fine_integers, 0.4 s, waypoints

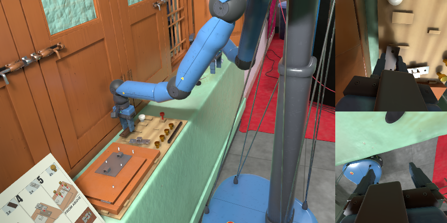R 379 -482 133, 0 0 -100, 0 -100 0, 94. L 589 172 49, -1 -10 -100, -100 4 0, 31. Base. Camera -230 1166 791, 45 -76 -47, -88 -47 -9
37944,-48159,13269,-31409,42,-9,9400,58929,17216,4889,21275,-22083,1032,3102,0,0,0

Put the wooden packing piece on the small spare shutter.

37890,-48196,13271,-31418,34,-22,9400,55647,23399,6889,27559,-13776,335,0,-18,-33,-7
